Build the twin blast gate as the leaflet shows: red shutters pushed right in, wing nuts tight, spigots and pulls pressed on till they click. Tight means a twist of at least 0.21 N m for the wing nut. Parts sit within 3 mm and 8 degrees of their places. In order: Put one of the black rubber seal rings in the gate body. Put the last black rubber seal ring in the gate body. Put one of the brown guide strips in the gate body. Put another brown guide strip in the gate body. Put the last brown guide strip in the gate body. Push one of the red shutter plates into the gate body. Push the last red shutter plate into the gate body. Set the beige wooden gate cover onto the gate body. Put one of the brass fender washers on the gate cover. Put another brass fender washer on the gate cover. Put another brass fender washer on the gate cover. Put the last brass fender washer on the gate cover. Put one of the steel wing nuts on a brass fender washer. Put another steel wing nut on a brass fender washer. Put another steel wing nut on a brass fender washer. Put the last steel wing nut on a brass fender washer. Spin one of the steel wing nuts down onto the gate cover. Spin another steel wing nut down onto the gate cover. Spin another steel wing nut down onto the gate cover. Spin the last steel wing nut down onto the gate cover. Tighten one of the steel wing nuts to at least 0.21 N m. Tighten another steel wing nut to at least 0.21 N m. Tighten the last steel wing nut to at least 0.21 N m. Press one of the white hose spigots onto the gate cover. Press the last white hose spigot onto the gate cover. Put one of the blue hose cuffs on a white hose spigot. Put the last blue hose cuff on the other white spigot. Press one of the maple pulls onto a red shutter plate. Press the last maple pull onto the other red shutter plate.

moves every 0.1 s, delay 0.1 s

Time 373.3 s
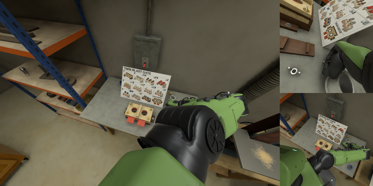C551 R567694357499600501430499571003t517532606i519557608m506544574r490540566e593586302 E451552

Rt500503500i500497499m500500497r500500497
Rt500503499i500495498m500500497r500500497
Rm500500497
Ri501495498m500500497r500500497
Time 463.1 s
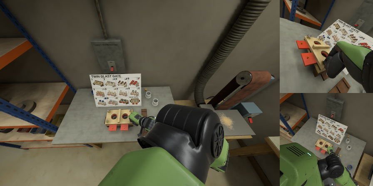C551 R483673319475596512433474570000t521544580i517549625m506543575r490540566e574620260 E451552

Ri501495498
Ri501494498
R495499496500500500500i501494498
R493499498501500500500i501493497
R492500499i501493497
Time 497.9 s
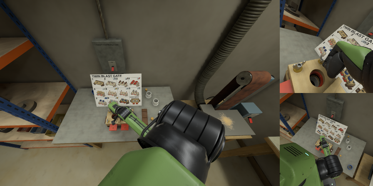C551 R443672341471594519438467571000t521544580i519541621m506543575r490540566e530638269 E451552

R492500495
R490500496500499501500
R490501497
R491500499
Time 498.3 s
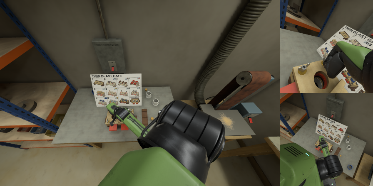C551 R440672339470594518437467570000t521544580i518545624m506543575r490540566e527638267 E451552

R491499501499500500500
R491499502
R492499503500500500500
R493500505
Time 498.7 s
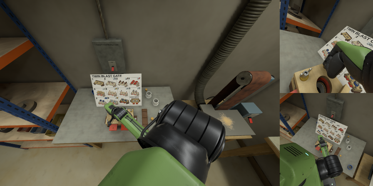C551 R436672339470594516437467570000t521544580i518545624m506543575r490540566e523638268 E451552

R495500505
R497500505
R498499505i499505502
R499499504
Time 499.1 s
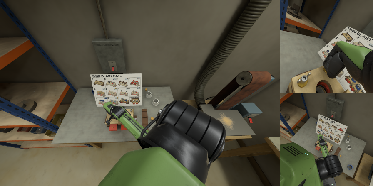C551 R434672341470594517436467570000t521544580i518544623m506543575r490540566e521638270 E451552

hold
hold
Ri499504501
R500500501
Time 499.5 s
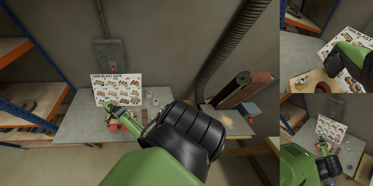C551 R433672342470594517437467570000t521544580i518547624m506543575r490540566e521638271 E451552

R502501503
R504501505i499505501
R506501505501501499500
R508500505
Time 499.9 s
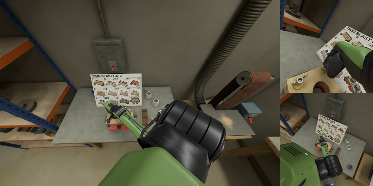C551 R434672343470594518437467570000t521544580i517547624m506543575r490540566e521638272 E451552

R509500503i499506502
R510500502500501500500
R510500501500501500500
R510501500i499500500
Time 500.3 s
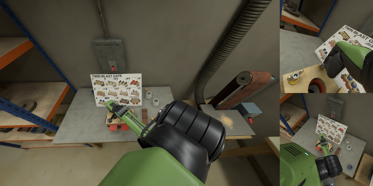C551 R438672345471594519438467571000t521544580i516553626m506543575r490540566e524638272 E451552

R509501498i499500500
R509501496
R508501495i500496499
R507501494i501494498
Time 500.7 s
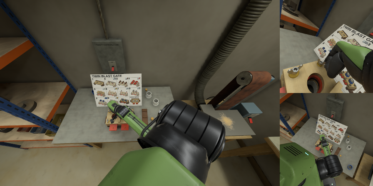C551 R441672344471594519438467571000t521544580i516555627m506543575r490540566e528638272 E451552

R504500493i501492498
R502500493i501492498
R500500494i501492497
R499500496i501494498
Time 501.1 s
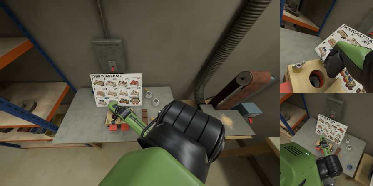C551 R443672341471594519438467571000t521544580i517551626m506543575r490540566e530638269 E451552

R498500497i500496499
Ri500499500
R499500499500500500500
Ri499500500
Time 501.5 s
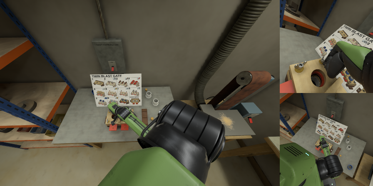C551 R442673340471594518438467571000t521544580i518546624m506543575r490540566e529638269 E451552

R499499499i499500500
R498499498i500501500
R496499497500499500500
R494499496i500501500
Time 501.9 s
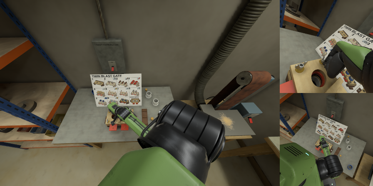C551 R442672340471594518437467571000t521544580i518546624m506543575r490540566e529638268 E451552

R493499496
R492500497
R491500497500499501500
R489500498
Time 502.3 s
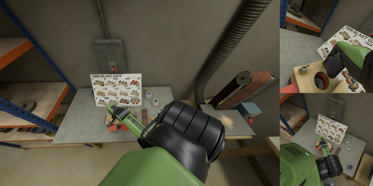C551 R439672339471594517437467570000t521544580i518545623m506543575r490540566e527638267 E451552

R489500500i499503501
R490499503499500500500
R492499505i499504501
R493500506
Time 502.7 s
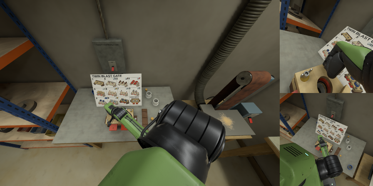C551 R436672339470594516436468570000t521544580i518544623m506543575r490540566e523638268 E451552

R495500506i498508502
R497501506i498509503
R499501507501500500500i498509503
R502501507
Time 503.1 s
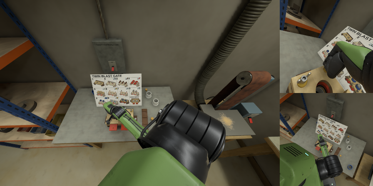C551 R434672341470594517437467570000t521544580i517546624m506543575r490540566e521638270 E451552

R504500507500501500500i499505501
R506500506500501499500
R508501505
R509501504501501500500i500500499
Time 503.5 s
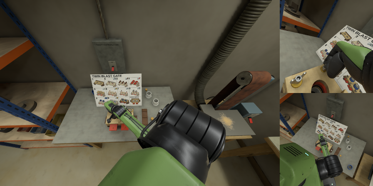C551 R436673344471594518437467571000t521544580i517551625m506543575r490540566e522638272 E451552

R510500502i500501500
R510500500
R510500499500500499500i500499500
R510500497i500498500
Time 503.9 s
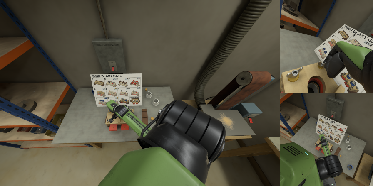C551 R439673344471594519438467571000t521544580i516554626m506543575r490540566e526638272 E451552

R509500496500500500500
R508500495i500496499
R506500494
R503500494i501494499
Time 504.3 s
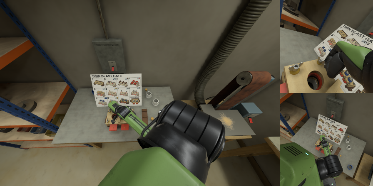C551 R443673343471594519438467571000t521544580i516555626m506543575r490540566e529637271 E451552

R500500493i501494498
R498500492499499500500
R496501492i501492498
R494501494
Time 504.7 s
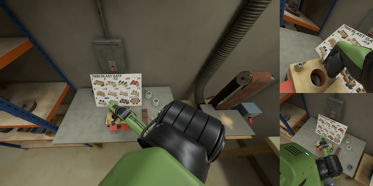C551 R443673341471594518437467571000t521544580i517549625m506543575r490540566e530638269 E451552

R491500495500499501500i500497499
R490500496
R490500498
R489499499499499500500i500501500
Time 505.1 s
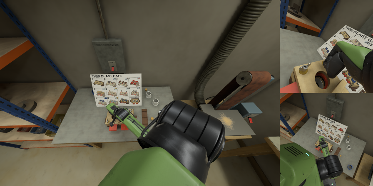C551 R439673338470594518437467570000t521544580i518544623m506543575r490540566e527638267 E451552

R488499500
R489499502i500501500
R492500504i499504502
R494501506i499505502
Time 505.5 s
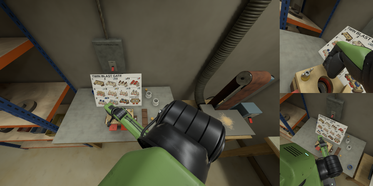C551 R435673339470594516436468570000t521543580i518543623m506543575r490540566e523638268 E451552

R496500507
R497500507
R499500508i499506502
R501500508501501500500i499506502
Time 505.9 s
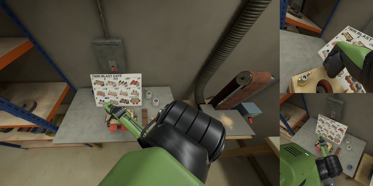C551 R434673341470594517436468570000t521544580i518545624m506543575r490540566e521638270 E451552

R504499507i499506502
R506499506
R507500505500501499500
R507500503i499504501
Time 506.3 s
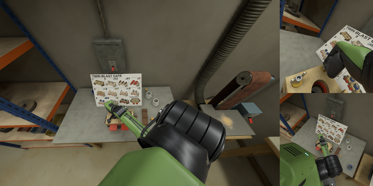C551 R435673344471594518437467570000t521544580i517548625m506543575r490540566e522638272 E451552

R507500502
R505500501501500500500
hold
Ri499501500
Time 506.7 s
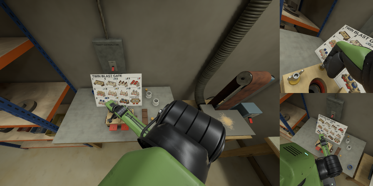C551 R437673345471594519437467570000t521544580i517550625m506543575r490540566e524638272 E451552

hold
hold
R500499499
R497498498499500500500
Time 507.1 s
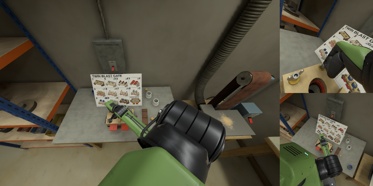C551 R437673345471594519437467570000t521544580i517549625m506543575r490540566e524638272 E451552

R496494497
R496491497
R497488496500499500500i500501500
R498486495
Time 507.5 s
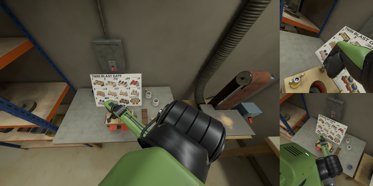C551 R436670344471594518437467571000t521544580i517548624m506543575r490540566e522638272 E451552

R502487492
R505489487500499500500i500502501
R506492481500498500500i500502501
R506495478500498500500
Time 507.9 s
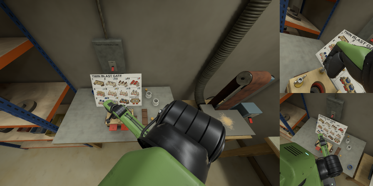C551 R437665339471594517436467569000t521544580i518547624m506543575r490540566e523638269 E451552

R507498476500498500500
R508500474500498500500
R510502474500498500500
R510504476500498500500
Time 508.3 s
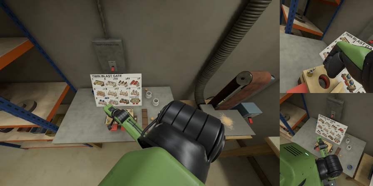C551 R440664329470594516434467567000t521544580i518548625m506543575r490540566e526637260 E451552

R508504480
R505505485500499500500
R502509491
R499512496
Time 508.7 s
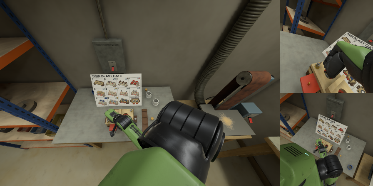C551 R443666321470594516433467566000t521544580i518548625m506543575r490540566e529636250 E451552

R499512499
R500510500
R500507500
R500505500
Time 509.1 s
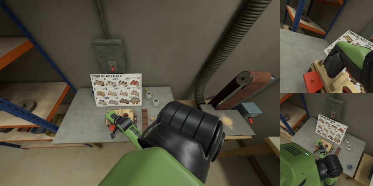C551 R443670321470594516433467566000t521544580i518548625m506543575r490540566e530636249 E451552

hold
hold
hold
R499502499
R499503498
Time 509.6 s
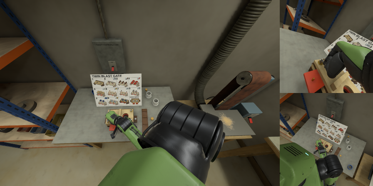C551 R443671321470594516433467566000t521544580i518548625m506543575r490540566e530636249 E451552

R499503497
R498502496
R496501496500499500500
R493501495
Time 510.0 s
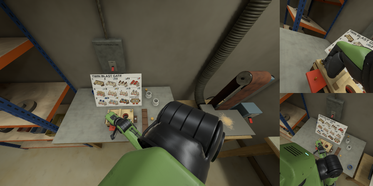C551 R443673320470594516433467566000t521544580i518548625m506543575r490540566e529636248 E451552

R491500495
R490500496499499501500
R489500498i499501500
R488500500
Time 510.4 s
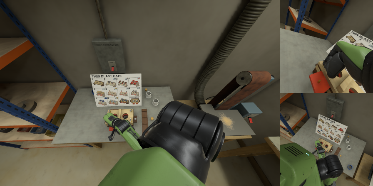C551 R439673318469594515432467565000t521544580i518546624m506543575r490540566e526635246 E451552

R489500502i499504501
R490499504
R492499505500500500500i499506502
R495499506
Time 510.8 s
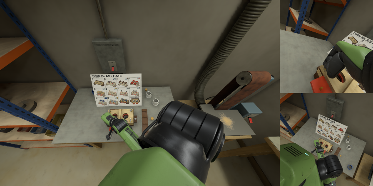C551 R435673319468594514431467565000t521544580i518545623m506543575r490540566e523636248 E451552

R498500507i499506502
R500500507i499506502
R502500507i499506502
R503500507i499506502
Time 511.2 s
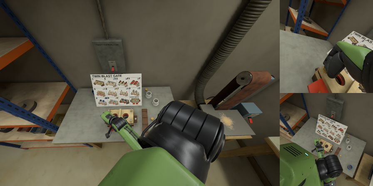C551 R434673321469594515432467565000t521544580i517549625m506543575r490540566e522636251 E451552

R506501507501501500500i499505501
R508501506
R509501503500501499500i500497499
R510500502i501495499
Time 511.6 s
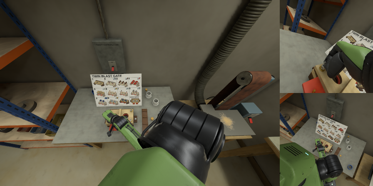C551 R437673324469594516432467565000t521544580i516555626m506543575r490540566e524637253 E451552

R510500501
R509500500500501500500i501496499
R508500498i500497499
R507499497501500500500
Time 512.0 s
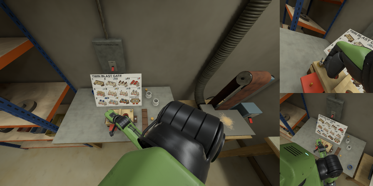C551 R441673324470594516433467566000t521544580i517549625m506543575r490540566e528637253 E451552

R506500496
R504500495i500499500
R502500494
R501500494
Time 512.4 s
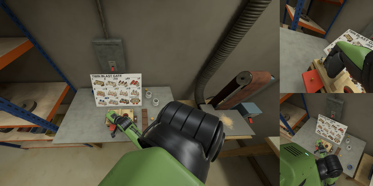C551 R443673322470594517433467566000t521544580i517548625m506543575r490540566e530636251 E451552

R499500494
R497500494499500500500
R495500494499499500500
R493500495
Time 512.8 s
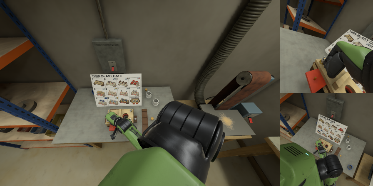C551 R442673320470594516432467566000t521544580i517548625m506543575r490540566e530636248 E451552

R491500496
R489499497500499501500i500501500
R488500497
R488500499
